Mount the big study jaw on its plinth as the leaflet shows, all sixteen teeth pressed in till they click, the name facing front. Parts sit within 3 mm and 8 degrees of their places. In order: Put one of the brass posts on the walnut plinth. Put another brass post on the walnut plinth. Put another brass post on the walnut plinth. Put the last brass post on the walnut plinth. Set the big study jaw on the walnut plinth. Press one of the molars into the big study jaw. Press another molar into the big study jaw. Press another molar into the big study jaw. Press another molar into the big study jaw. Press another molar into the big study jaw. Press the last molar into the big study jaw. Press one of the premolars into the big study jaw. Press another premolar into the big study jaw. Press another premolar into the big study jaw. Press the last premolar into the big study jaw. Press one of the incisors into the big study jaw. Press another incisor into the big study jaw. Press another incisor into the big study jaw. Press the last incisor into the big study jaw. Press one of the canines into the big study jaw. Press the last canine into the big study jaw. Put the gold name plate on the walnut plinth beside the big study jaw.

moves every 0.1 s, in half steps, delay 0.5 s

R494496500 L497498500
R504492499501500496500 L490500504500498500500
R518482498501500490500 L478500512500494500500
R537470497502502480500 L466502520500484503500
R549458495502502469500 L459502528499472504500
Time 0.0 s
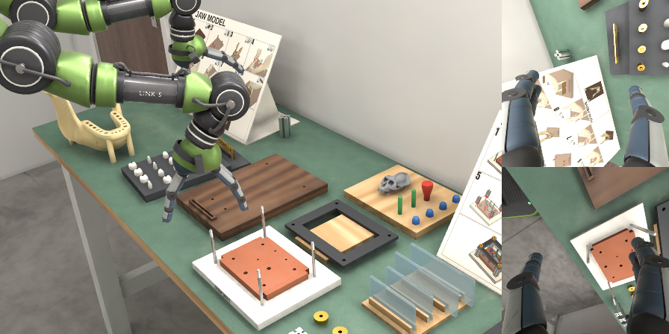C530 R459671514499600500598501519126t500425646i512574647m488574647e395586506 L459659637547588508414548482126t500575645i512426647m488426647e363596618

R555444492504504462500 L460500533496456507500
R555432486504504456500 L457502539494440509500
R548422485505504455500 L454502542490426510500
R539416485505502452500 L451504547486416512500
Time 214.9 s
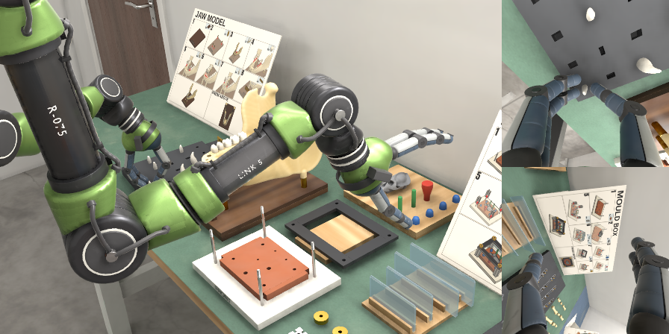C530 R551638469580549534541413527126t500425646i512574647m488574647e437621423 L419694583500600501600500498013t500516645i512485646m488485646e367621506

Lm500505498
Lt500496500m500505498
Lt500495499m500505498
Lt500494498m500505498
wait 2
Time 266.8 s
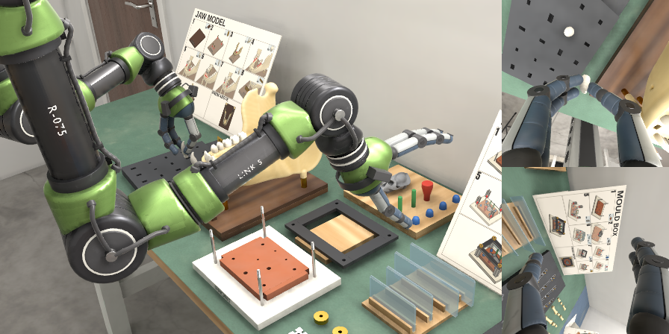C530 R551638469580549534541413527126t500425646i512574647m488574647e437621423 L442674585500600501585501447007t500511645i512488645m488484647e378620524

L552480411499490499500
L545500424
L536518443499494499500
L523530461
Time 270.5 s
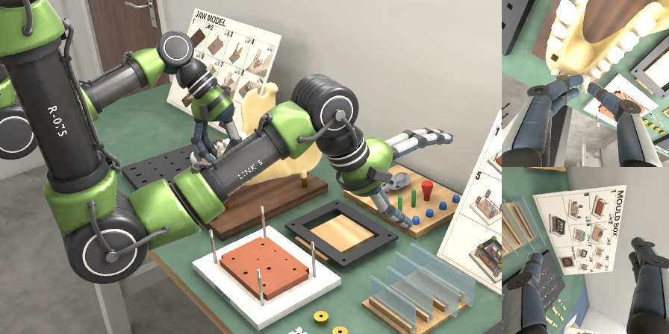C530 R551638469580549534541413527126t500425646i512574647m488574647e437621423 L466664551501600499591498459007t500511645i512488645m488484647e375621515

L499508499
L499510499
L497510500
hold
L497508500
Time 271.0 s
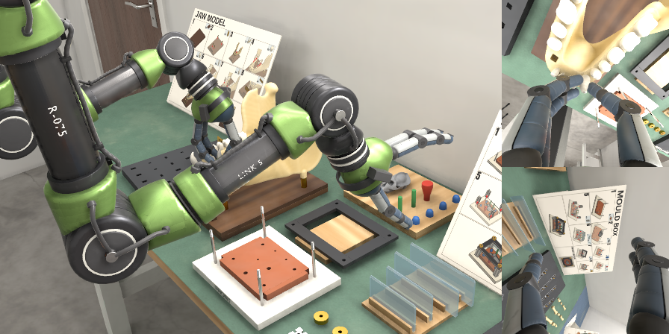C530 R551638469580549534541413527126t500425646i512574647m488574647e437621423 L466665551501600499591498459007t500511645i512488645m488484647e375621515

hold
hold
L496504499t500498500i500503499
L497502500t500501500i500501500
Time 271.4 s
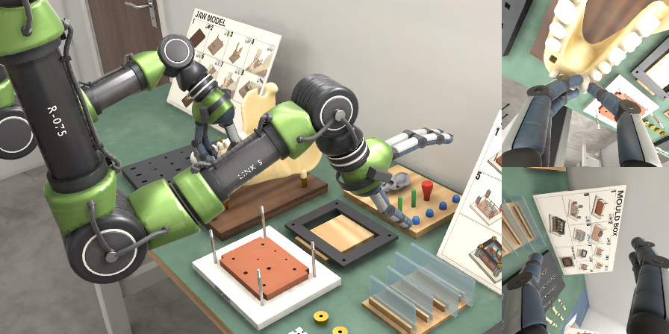C530 R551638469580549534541413527126t500425646i512574647m488574647e437621423 L466665551502600500591498459007t500510645i512489645m488484647e375621515

L497500500t500502500i500499500m500498500
L497498500t500503500i500497500m500497500
L497496500m500499500
Lm500501500
L496494499
L497492497
L497482497i500498501
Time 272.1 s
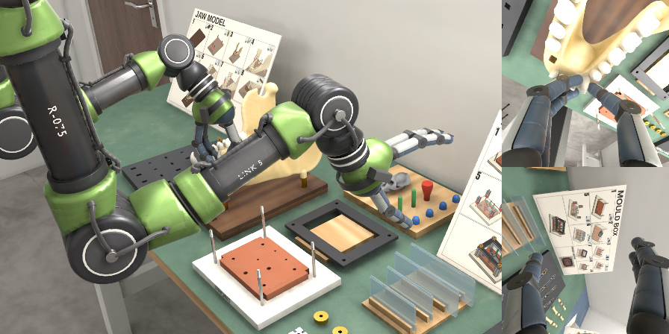C530 R551639469580549534541413527126t500425646i512574647m488574647e437621423 L466665551501600500591498459009t500512645i512488645m488483647e375621515

L499470501
L496458510t500503500i500500501
L492452526500502500500
L485458553500504500500t500503500i500500501
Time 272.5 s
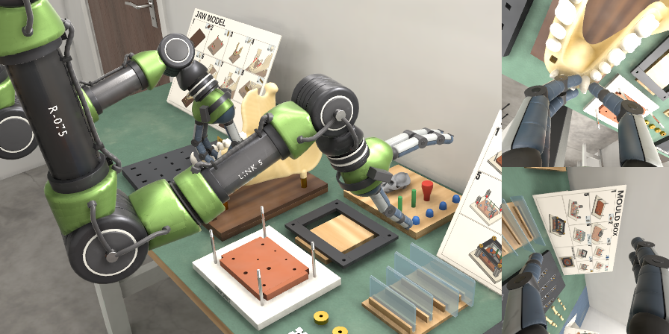C530 R551638469580549534541413527126t500425646i512574647m488574647e437621423 L466665551501600499591498459012t500513645i512486645m488483647e375621515

L476470580501508501500
L464496604501510501500i500499500
L457518617501512501500i500499500
L448538620501512501500
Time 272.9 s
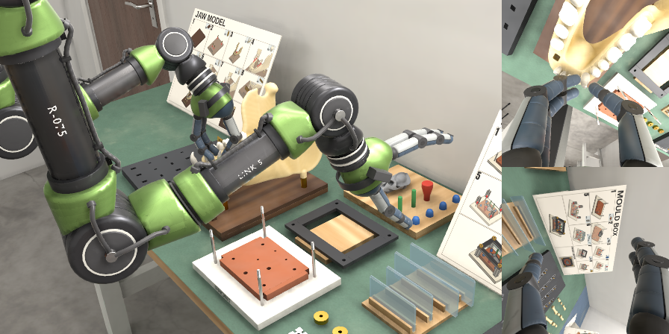C530 R551638469580549534541413527126t500425646i512574647m488574647e437621423 L466660552502600499591498459013t500515645i512485646m488484647e376620516

L445548620501512501500
L444558613501512501500
L445564606501512501500
L446566598503510500500
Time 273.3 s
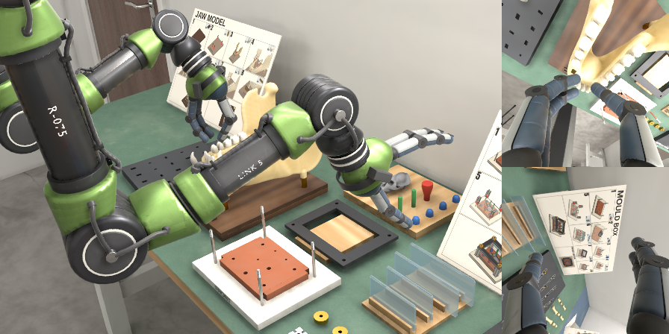C530 R551638469580549534541413527126t500425646i512574647m488574647e437621423 L462656565501600500589499455015t500517645i512485646m488484647e380620521

L449566590503510500500
L456560577503508500500
L466554564503508500500
L477550547
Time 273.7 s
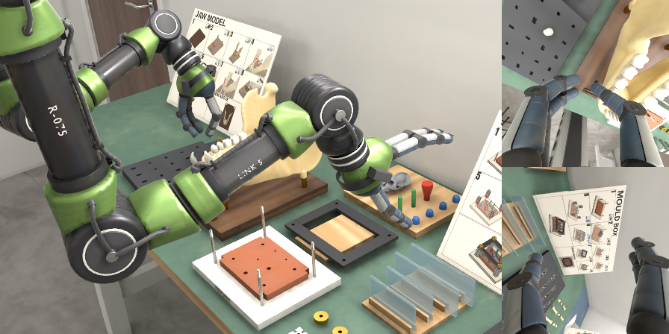C530 R551638469580549534541413527126t500425646i512574647m488574647e437621423 L453665585501600500586499449016t500517645i512484646m488484647e383618529

L485544530501502501500
L493536516
L496526504
L497514500
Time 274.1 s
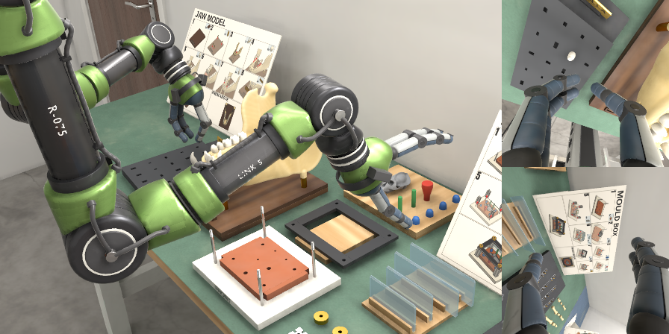C530 R551638469580549534541413527126t500425646i512574647m488574647e437621423 L445676600501600500583499444016t500517645i512484646m488484647e384616537

hold
hold
L499500499
hold
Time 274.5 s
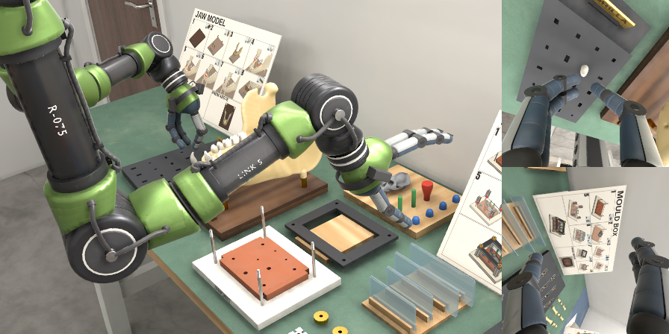C530 R551638470580549534541413527126t500425646i512574647m488574647e437621423 L442683605500600501582500443016t500517645i512484646m488484647e386614541

hold
hold
hold
hold
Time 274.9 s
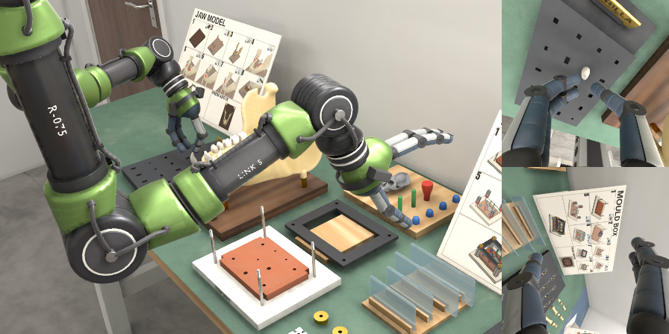C530 R551638469580549534541413527126t500425646i512574647m488574647e437621423 L442685605500600501582500443016t500517645i512484646m488484647e386614541

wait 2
L499514499
L500528500500502500500
L500538500
L500538500
L499532499
L497522500
L497512500
hold
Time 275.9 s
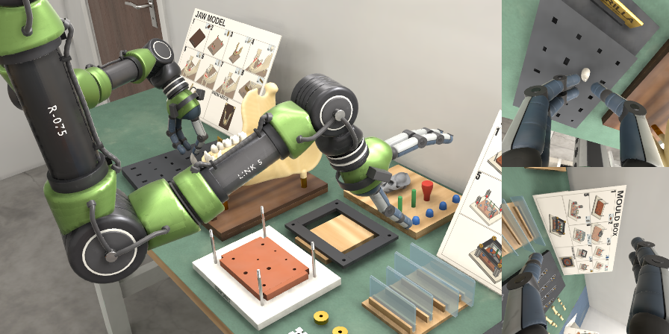C530 R551638469580549534541413527126t500425646i512574647m488574647e437621423 L442687605500600501582500443016t500517645i512484646m488484647e386614542

hold
hold
Lt500497501i500503501
Lt500494499i500507498
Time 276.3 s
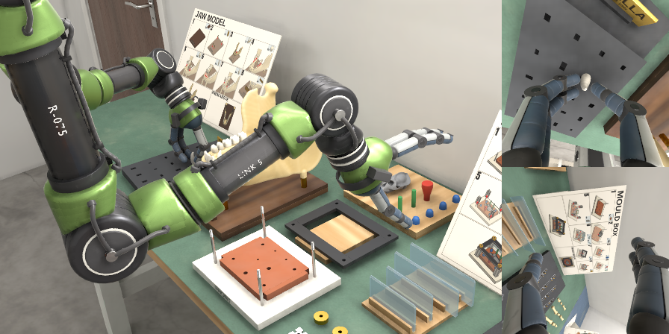C530 R551638470580549534541413527126t500425646i512574647m488574647e437621423 L442693606500600501582500442016t500517645i512484646m488484647e387613544

Lt500494499
Lt500493498i500507498
Lt500493498i500506497
Lt500493498i500506497
Li500507497
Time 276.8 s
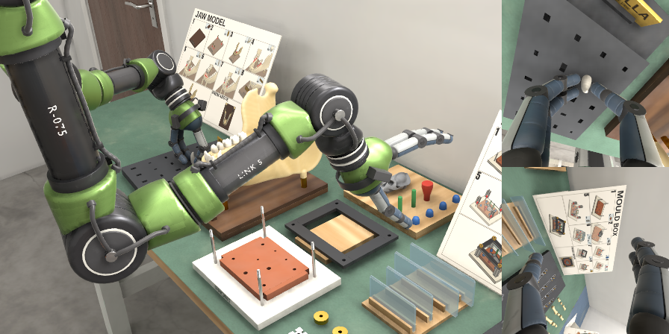C530 R551638469580549534541413527126t500425646i512574647m488574647e437621423 L442694606500600501582500443012t500515646i512486647m488484647e387613544

Lt500495498
hold
hold
L499496499
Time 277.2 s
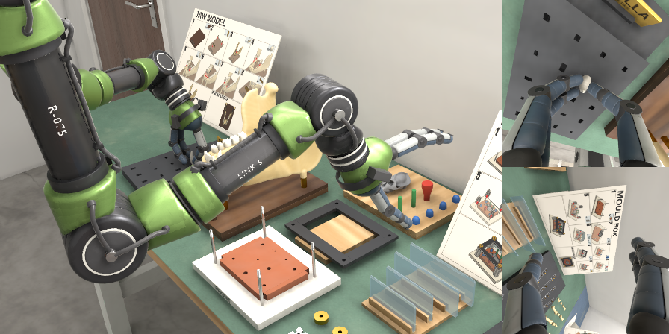C530 R551638469580549534541413527126t500425646i512574647m488574647e437621423 L442694606500600501582500443007t500511645i512488645m488484647e387613544

L499490499
L499484499
L497478497
L497468494
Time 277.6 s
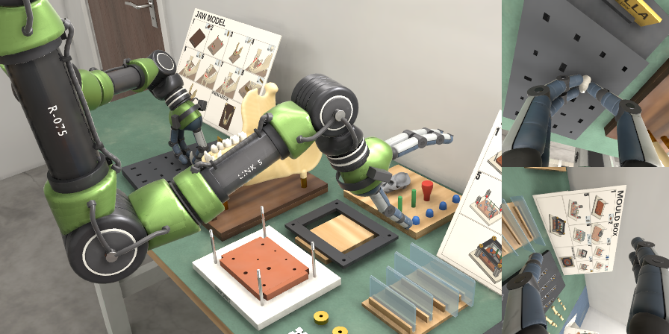C530 R551638469580549534541413527126t500425646i512574647m488574647e437621423 L442694606500600501582500443007t500510645i512488645m488484647e387613544

L500458489
L507442476500496500500
L513428460500494500500
L520414442500490500500
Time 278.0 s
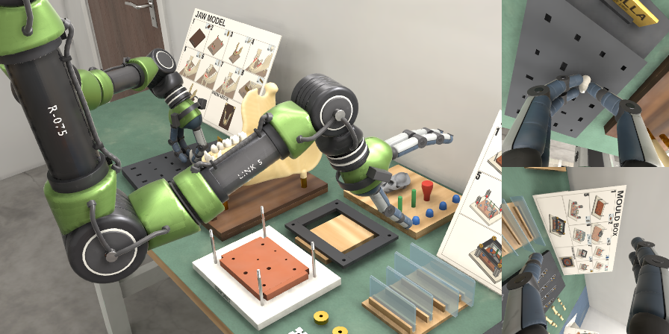C530 R551638469580549534541413527126t500425646i512574647m488574647e437621423 L442692606500600501582500443007t500510645i512488646m488484647e387613543

L521406426500488500500
L525404416499486501500
L528404410497486500500
L531410405499484499500
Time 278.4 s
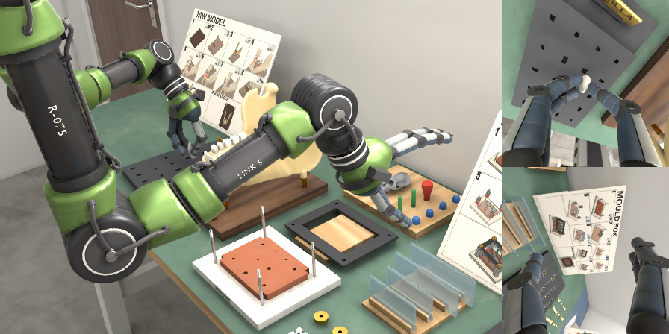C530 R551638470580549534541413527126t500425646i512574647m488574647e437621423 L443685604500600501582500443007t500510645i512488645m488484647e386615541

L534416402500484500500
L534434402500486500500
L532452403500488500500
L530476412499490499500
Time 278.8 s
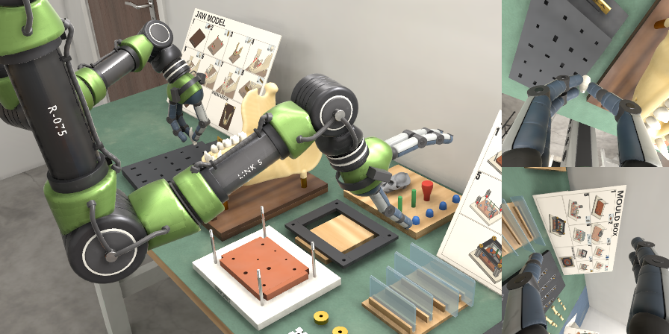C530 R551638469580549534541413527126t500425646i512574647m488574647e437621423 L448667590500600501587501450007t500510645i512488645m488484647e382618529

L524496423
L517514445
L512524464
L505526480
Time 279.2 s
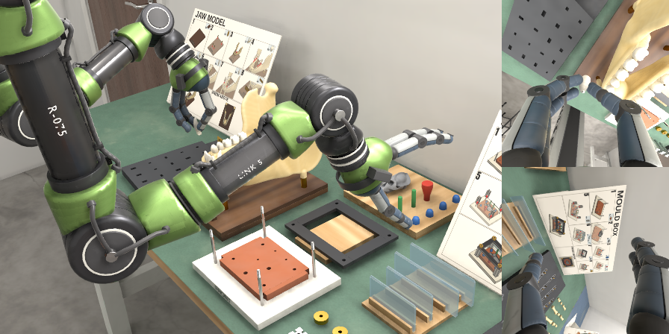C530 R551638469580549534541413527126t500425646i512574647m488574647e437621423 L454656574500600502591501458007t500510645i512488645m488484647e379620521

L501522490
L500514494
hold
hold
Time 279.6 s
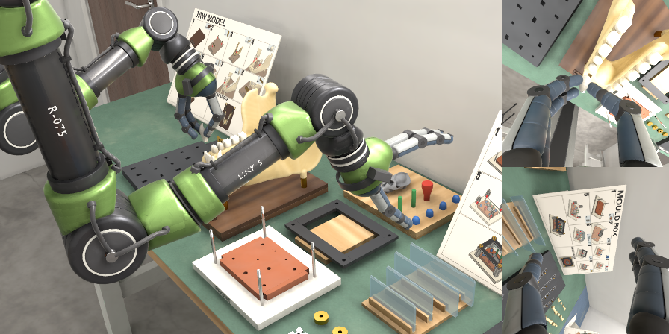C530 R551638469580549534541413527126t500425646i512574647m488574647e437621423 L458656564500600501592501460007t500510645i512488645m488484647e376620517

hold
hold
hold
hold
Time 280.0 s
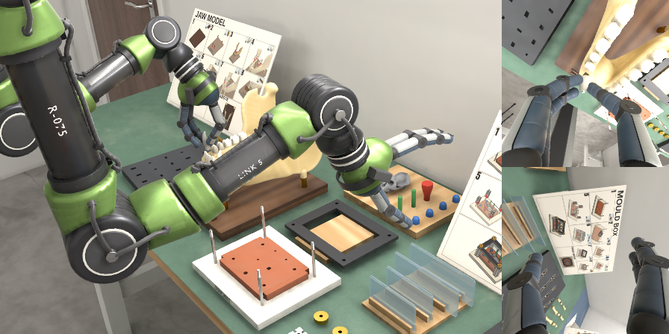C530 R551638469580549534541413527126t500425646i512574647m488574647e437621423 L458660562500600501592500460007t500510645i512488645m488484647e375620516

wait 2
L497504497504498504500
L497508497509498506500
L499512496
L497512497
L497512497501500501500
L497512500
L497510500
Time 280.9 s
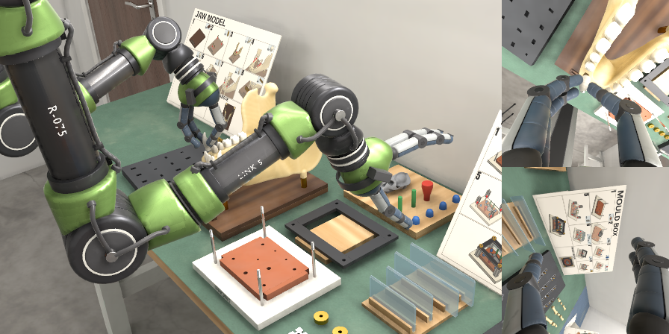C530 R551638469580549534541413527126t500425646i512574647m488574647e437621423 L458660562499600502592502461007t500510645i512488645m488484647e375620516

L497508500
L499506499
hold
hold
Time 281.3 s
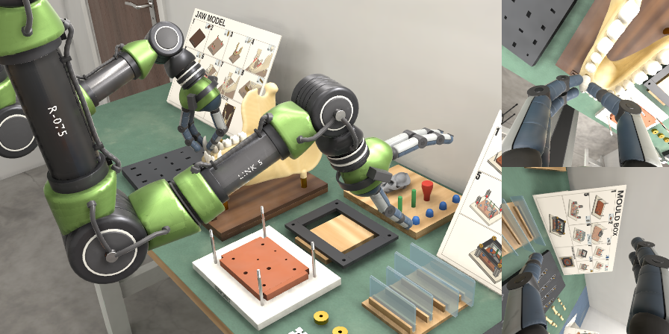C530 R551638469580549534541413527126t500425646i512574647m488574647e437621423 L458662562497600505592504461007t500510645i512488645m488484647e375621516

L497502500
hold
hold
hold
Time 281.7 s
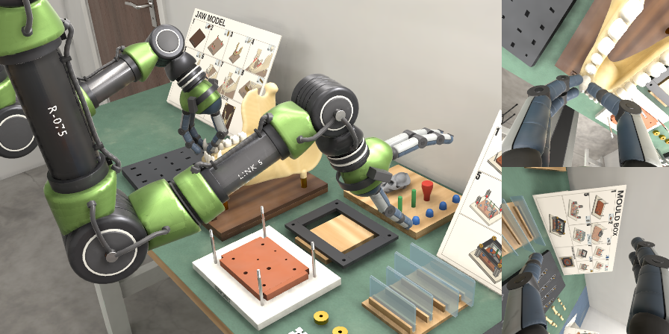C530 R551638469580549534541413527126t500425646i512574647m488574647e437621423 L458664562497600505592504461007t500510644i512488646m488484647e375621516

L499502499
L499504499
L499508499
L499510499
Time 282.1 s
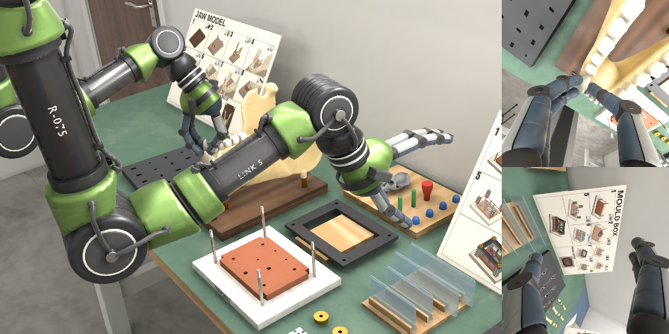C530 R551638469580549534541413527126t500425646i512574647m488574647e437621423 L458664562497600505592504461007t500510644i512488646m488484647e375621516

L499512499
L497510500
hold
hold
L497504500t500497499i500505498
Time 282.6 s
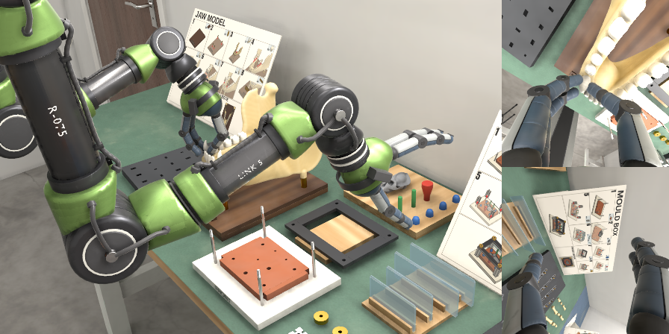C530 R551638469580549534541413527126t500425646i512574647m488574647e437621423 L458665562497600505592504461007t500510644i512488646m488484647e375621516

L496502499t500499500i500502500
L496500499t500501500i500499500m500499500
L496498499t500502500i500498500m500497500
Lm500499500
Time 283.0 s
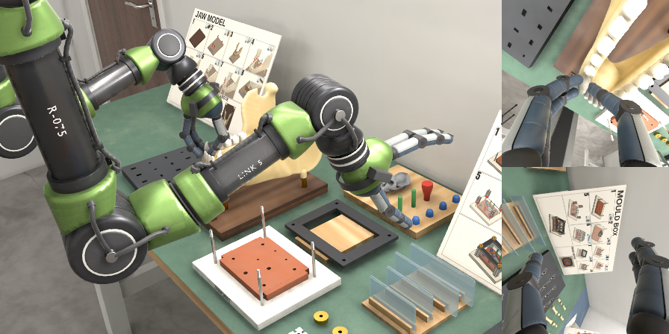C530 R551638469580549534541413527126t500425646i512574647m488574647e437621423 L458666562497600505592504461007t500510644i512488645m488484647e375621516

L497496500m500501500
L497494500
L497492500
L497482500i500501500
L499470501
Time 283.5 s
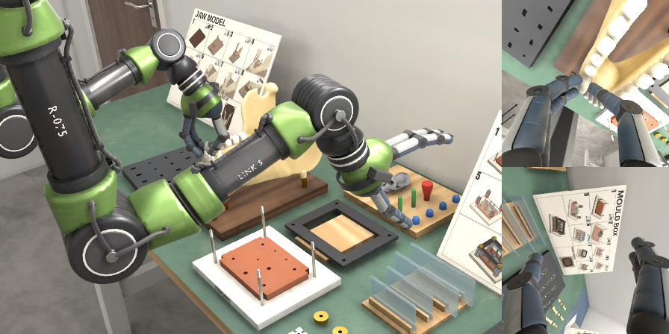C530 R551639469580549534541413527126t500425646i512574647m488574647e437621423 L458666562497600505592505461011t500512644i512487645m488482647e374621515

L497454503
L496444507t500503500i500499500
L486444514t500504501i500498501
L479452519i500497501
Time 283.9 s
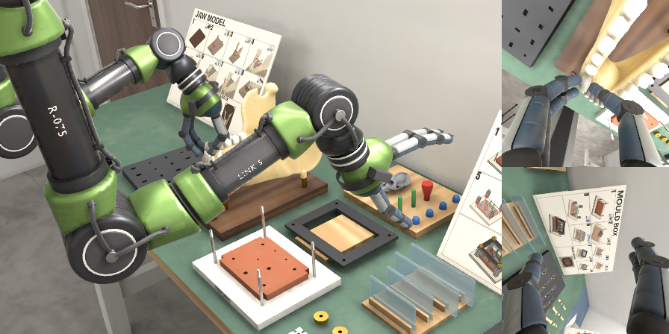C530 R551638469580549534541413527126t500425646i512574647m488574647e437621423 L458664562497600505592504461011t500513645i512486645m488484647e375621516

L473468519
L476482516
L482492510t500501500
hold
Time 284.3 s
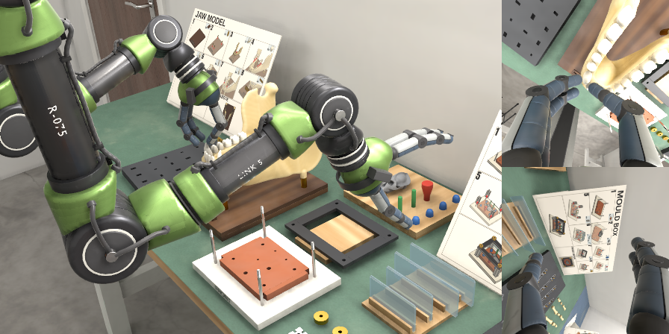C530 R551638469580549534541413527126t500425646i512574647m488574647e437621423 L458658563497600505592504461011t500514644i512487645m488484647e375620516

hold
hold
L499492499t500505500i500495501m500495500
L500488497t500510500i500489501m500490500
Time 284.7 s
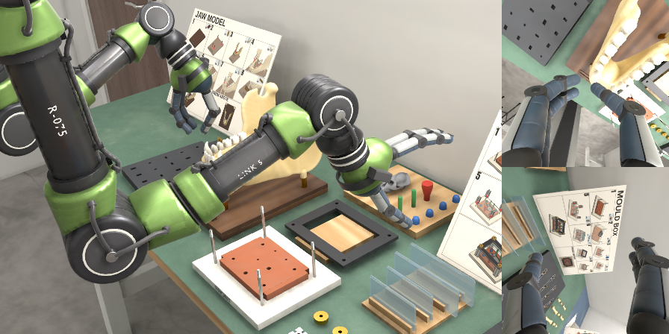C530 R551638469580549534541413527126t500425646i512574647m488574647e437621423 L454652566497600505592504461015t500517645i512485646m488484647e376620517

L500486494
L503488489i500493500
L509492470499504496500
L518494453497506494500
L525500446494506494500
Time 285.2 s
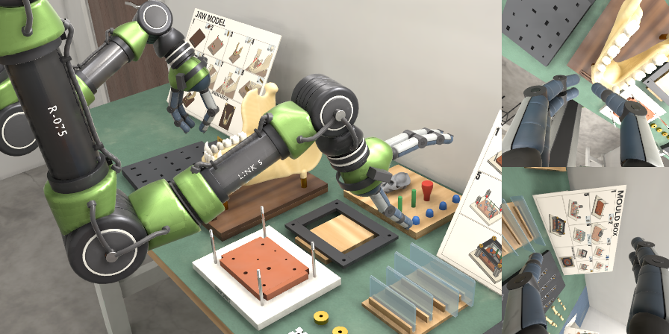C530 R551638469580549534541413527126t500425646i512574647m488574647e437621423 L453652566497600505592504461023t500521645i512481647m488480647e376620517

L527506451494506497500
L523508464
L517508477
L508504486499502499500
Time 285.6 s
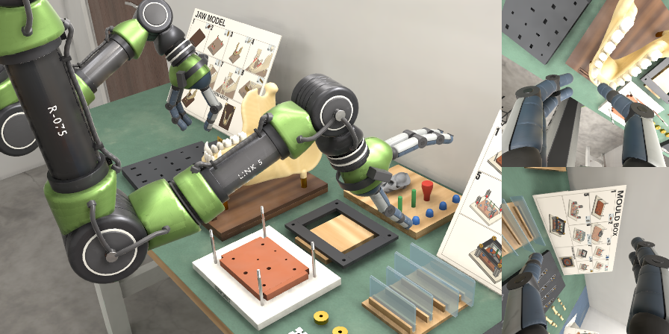C530 R551638469580549534541413527126t500425646i512574647m488574647e437621423 L455650562499600504591503460036t500527645i512474647m488474647e375621516

hold
hold
hold
hold
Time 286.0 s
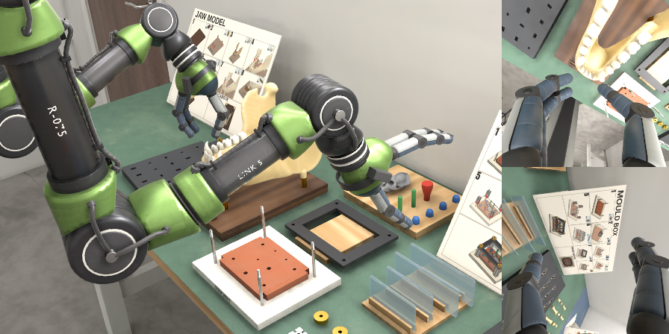C530 R551638469580549534541413527126t500425646i512574647m488574647e437621423 L459651556500600502590501457036t500527645i512474647m488474647e375621516

hold
hold
hold
hold
hold
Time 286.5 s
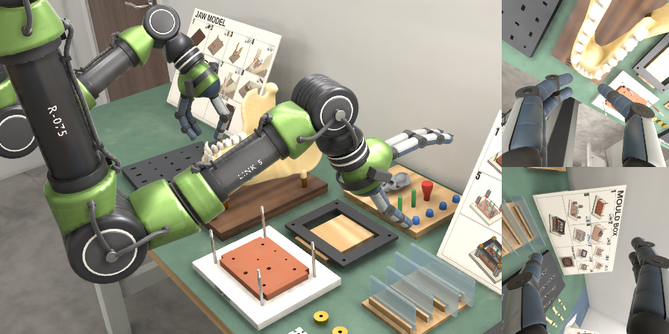C530 R551638469580549534541413527126t500425646i512574647m488574647e437621423 L460652555500600501590500457036t500527645i512474647m488474647e375621516

L500510500
L501520499
L503526497
L500524497
L499520499
L497516500
L497514500
L499512499
L499510499
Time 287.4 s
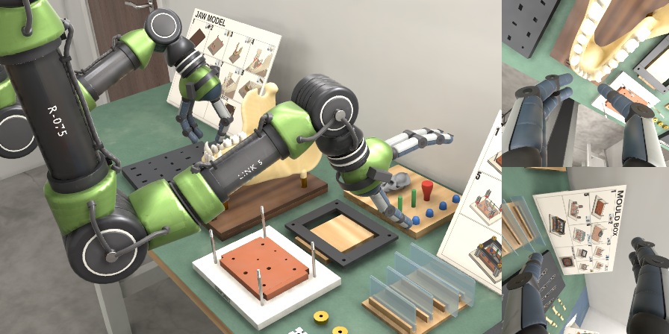C530 R551638469580549534541413527126t500425646i512574647m488574647e437621423 L460655555500600501590500457036t500527645i512474647m488474647e375621515

L499508499
L497508500
hold
hold
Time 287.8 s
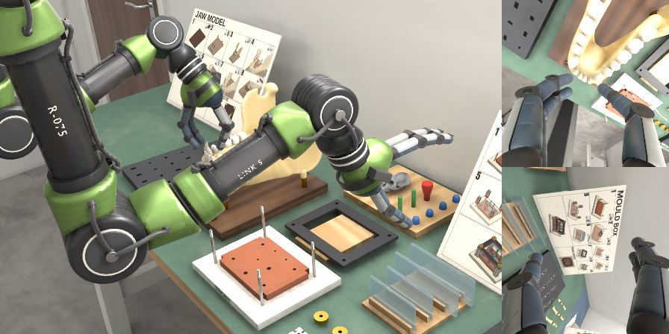C530 R551638469580549534541413527126t500425646i512574647m488574647e437621423 L460658555500600501590500457036t500527645i512474647m488474647e374621515

L496504499t500502501
L496500499
L497498500
L497494500t500502501
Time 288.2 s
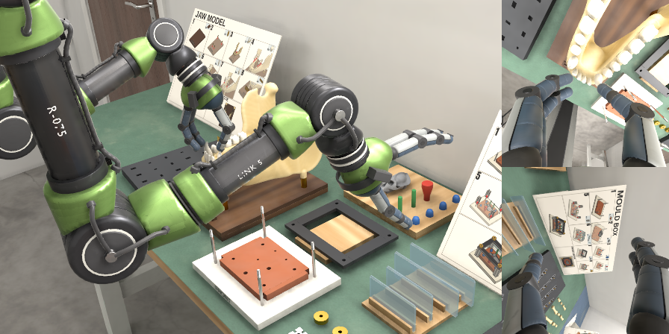C530 R551638469580549534541413527126t500425646i512574647m488574647e437621423 L461658555501600501590500456035t500526645i512474647m488474647e374621515

L499490499t500502501
L499486499
L497476497
L497466500t500499500
L497452511503502500500
L499444530504506499500
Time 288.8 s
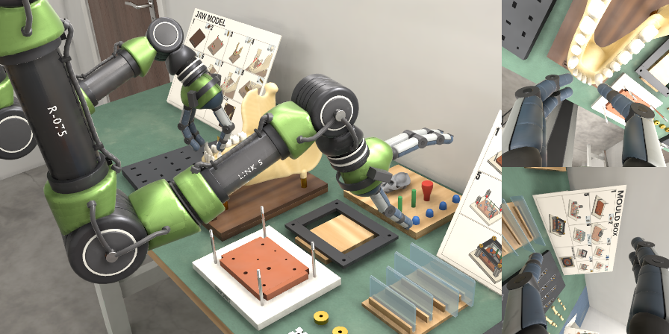C530 R551639469580549534541413527126t500425646i512574647m488574647e437621423 L461658555501600501590500457036t500527645i512474647m488474647e374621515

L500446558513514496500
L500456583518520493500
L500478603524528490500
L499498610527530487500
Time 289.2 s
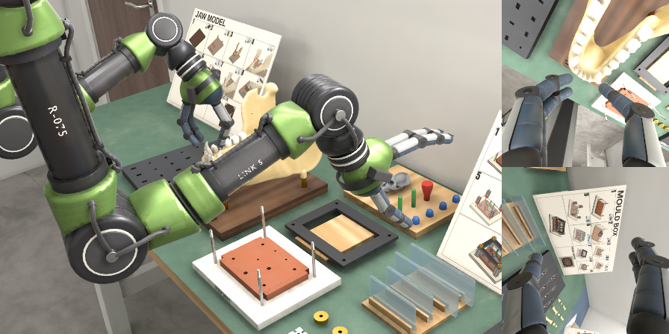C530 R551638469580549534541413527126t500425646i512574647m488574647e437621423 L460655555500600501590500456037t500529646i512474647m488474647e375621515

L499516613529532484500
L499530610529532484500
L498540609528534483500
L499546608527534481500
